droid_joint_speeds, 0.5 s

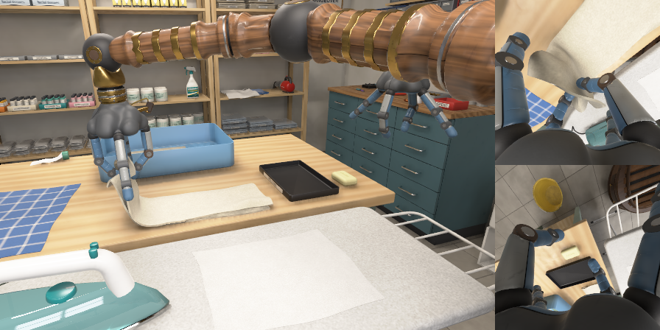R joints 31 90 -81 100 91 -99 -41, 678 -71 182, 0 0 -100, -34 94 0, 75, tips 0 -47 179, 146 0 158, 0 47 179, -146 0 158. L joints 5 97 101 61 -100 -86 25, 743 665 123, 1 -4 -100, 0 -100 4, 4, tips 0 10 175, 115 0 177, 0 -13 175, -120 0 176. Torso joints 298. Camera -67 622 424, 89 -29 -35, -32 -95 -2

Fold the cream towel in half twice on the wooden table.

[0.00, 0.00, -0.01, 0.00, -0.01, 0.00, 0.00, 0.62, 0.000, 0.000, 0.000, 0.000, 0.000, 0.000, 0.000, 0.000, 0.000, 0.000, 0.000, 0.000, -0.58, 0.04, -0.15, 0.59, -0.05, 0.18, -0.01, 1.00, 0.000, 0.000, 0.000, 0.000, 0.000, 0.000, 0.000, 0.000, 0.000, 0.000, 0.000, 0.000, 0.004]
